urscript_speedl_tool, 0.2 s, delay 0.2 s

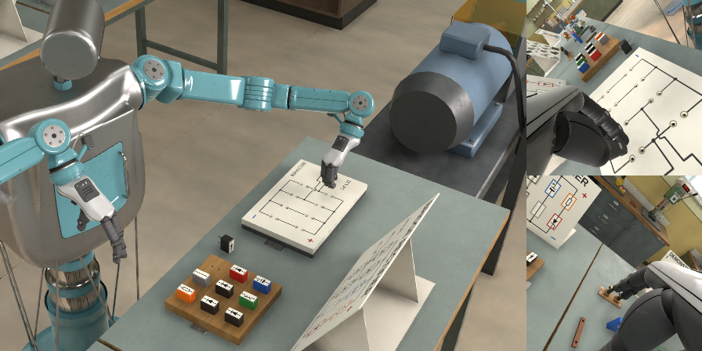R -269 993 1095, 0 100 0, 75 0 -66, 96, tips 15 -12 123, 21 106 124, 4 106 125. L 236 1218 1604, -1 100 -1, 52 1 85, 0, tips 14 -45 123, 22 -52 125, 4 -50 124. Base. Camera 1297, 3 60 80, 100 -5 0

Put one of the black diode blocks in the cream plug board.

speedl(in_tool([0.000, 0.000, 0.000, 0.00, 0.00, 0.00]), a=5) # right
rq_move(0) # right
set_thumb([0.000, 0.000, 0.000]) # right
set_index([0.000, 0.000, 0.000]) # right
set_middle([0.000, 0.000, 0.000]) # right
speedl(in_tool([-0.001, -0.002, 0.001, 0.00, 0.00, 0.00]), a=5) # left
rq_move(255) # left
set_thumb([0.000, 0.000, 0.000]) # left
set_index([0.000, 0.000, 0.000]) # left
set_middle([0.000, 0.000, 0.000]) # left
set_base([0.000, 0.000, 0.00])
